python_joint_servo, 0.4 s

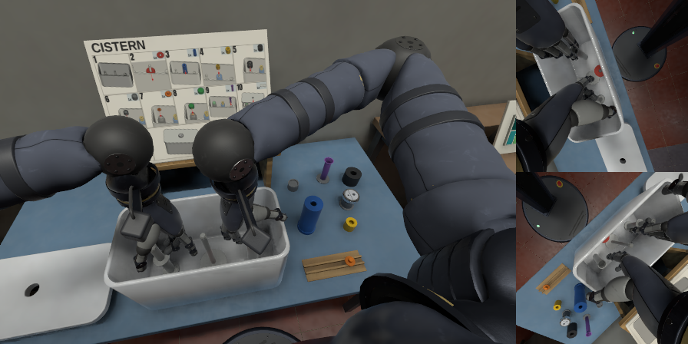R joints 96 34 -92 135 91 -98 18, 315 -151 268, 0 -72 -70, 16 69 -71, 96, tips 26 22 128, 24 127 113, 4 149 106, -14 112 115, -33 108 97. L joints 93 23 -90 117 96 -96 5, 351 83 264, -5 69 -72, 3 73 69, 61, tips 38 -47 120, 26 -140 100, 4 -104 126, -13 -105 122, -29 -102 103. Torso joints 701. Base. Head -26 49. Camera 120 -34 669, 59 -28 -76, -44 -90 0
right.servo_j([1.681, 0.590, -1.604, 2.362, 1.591, -1.703, 0.318])
right.gripper.move(0.096)
right.move_thumb(0.026, 0.022, 0.128)
right.move_index(0.024, 0.127, 0.113)
right.move_middle(0.004, 0.149, 0.106)
right.move_ring(-0.014, 0.112, 0.115)
right.move_little(-0.033, 0.108, 0.097)
left.servo_j([1.615, 0.403, -1.569, 2.045, 1.683, -1.677, 0.085])
left.gripper.move(0.061)
left.move_thumb(0.038, -0.047, 0.120)
left.move_index(0.026, -0.140, 0.100)
left.move_middle(0.004, -0.104, 0.126)
left.move_ring(-0.013, -0.105, 0.122)
left.move_little(-0.029, -0.102, 0.103)
torso.move(0.701)
base.move(0.000, 0.000, 0.000)
head.move(-0.452, 0.861)

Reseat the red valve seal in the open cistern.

right.move_thumb(0.012, 0.018, 0.128)
right.move_index(0.023, 0.127, 0.113)
right.move_ring(-0.014, 0.118, 0.115)
right.move_little(-0.033, 0.111, 0.096)
left.gripper.move(0.071)
left.move_thumb(0.040, -0.035, 0.124)
left.move_index(0.026, -0.141, 0.100)
left.move_ring(-0.013, -0.104, 0.122)
left.move_little(-0.028, -0.102, 0.104)
head.move(-0.449, 0.861)
